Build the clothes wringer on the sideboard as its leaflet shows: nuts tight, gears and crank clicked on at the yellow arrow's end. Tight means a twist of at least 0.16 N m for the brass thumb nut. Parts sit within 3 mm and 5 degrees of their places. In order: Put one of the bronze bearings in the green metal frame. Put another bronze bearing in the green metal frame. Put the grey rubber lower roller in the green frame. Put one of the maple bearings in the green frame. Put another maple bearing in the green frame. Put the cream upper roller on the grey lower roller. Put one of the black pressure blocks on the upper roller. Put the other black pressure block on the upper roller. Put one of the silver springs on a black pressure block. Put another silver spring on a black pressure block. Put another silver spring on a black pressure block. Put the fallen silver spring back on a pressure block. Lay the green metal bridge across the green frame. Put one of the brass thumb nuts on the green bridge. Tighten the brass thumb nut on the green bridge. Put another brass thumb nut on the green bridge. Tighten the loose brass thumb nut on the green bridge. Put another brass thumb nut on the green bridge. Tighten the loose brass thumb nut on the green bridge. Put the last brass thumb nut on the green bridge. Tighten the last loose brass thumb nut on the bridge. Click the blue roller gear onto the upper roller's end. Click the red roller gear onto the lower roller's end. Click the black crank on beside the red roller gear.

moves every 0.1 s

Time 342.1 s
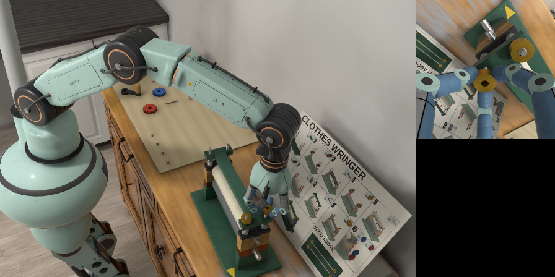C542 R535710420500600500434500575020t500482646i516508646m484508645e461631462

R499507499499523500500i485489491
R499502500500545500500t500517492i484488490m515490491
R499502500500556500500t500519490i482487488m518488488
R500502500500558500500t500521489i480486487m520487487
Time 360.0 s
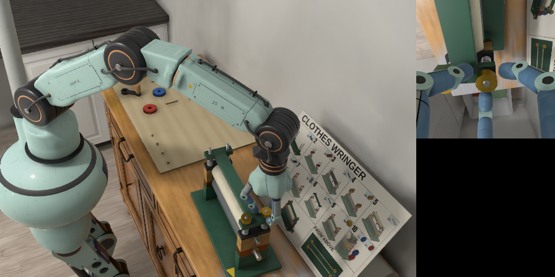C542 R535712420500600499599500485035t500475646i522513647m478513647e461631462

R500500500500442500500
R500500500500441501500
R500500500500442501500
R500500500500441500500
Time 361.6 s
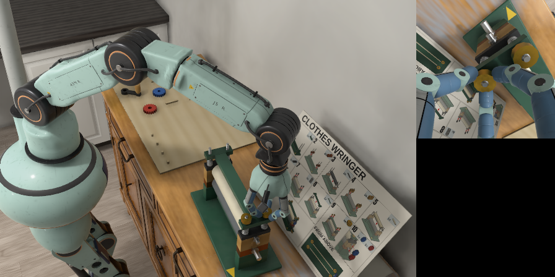C542 R535712420500600499433500574019t500482646i515508645m485509646e461631461

Rt500518490i478488485m523486484
Rm523485484
R500499501500504500500i477488485
R500499501500524500500
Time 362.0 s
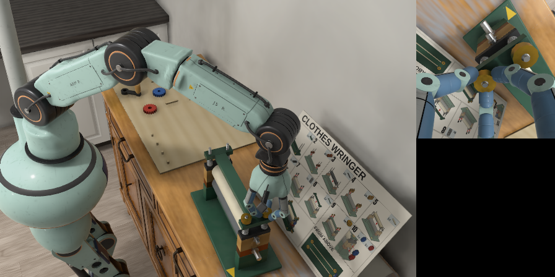C542 R535712420500600500435500576019t500482646i515507645m485509646e461631461

R499499500500546500500
R499499500500556500500
R499499500500557500500
R500499500500557500500i477490485m522484484
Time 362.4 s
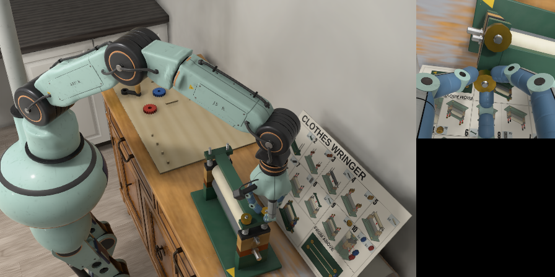C542 R535712420500600500505500600019t500482645i515507645m486510646e461631461

R500499500500558500500
R499499500499558500500
R499499500499558500500
R499499500500557500500
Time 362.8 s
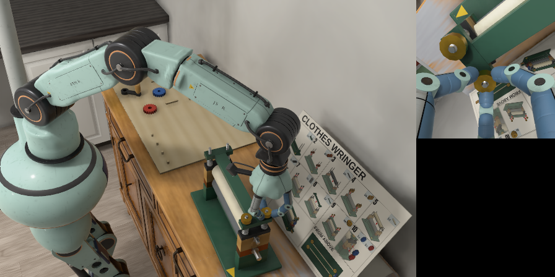C542 R535712420500600499580501560019t500482645i515507645m485510646e461631462

R499499500500557500500
R499499500500558500500i476490486m522483484
R499499500500558500500
R498499500500558500500
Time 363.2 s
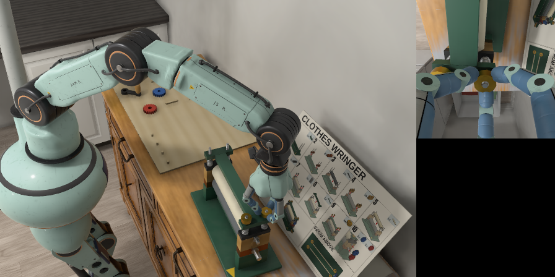C542 R535712420499600500598500478019t500482645i515508645m485510646e461631461

R498499500500558500500
R498499500500558500500
R498499500500558500500
R498499500500558500500t500517491i476490484m522482483
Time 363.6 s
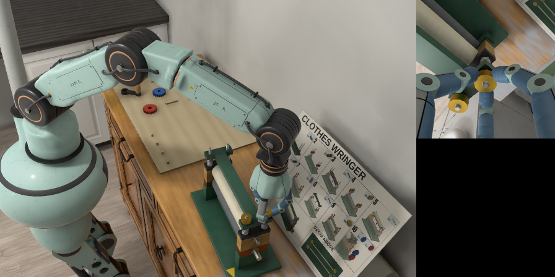C542 R536713420500600500546500411019t500483645i515508646m485510646e461631461

R498499500500557500500
R498499500500558500500
R498499501499558500500
R498499501499558500500
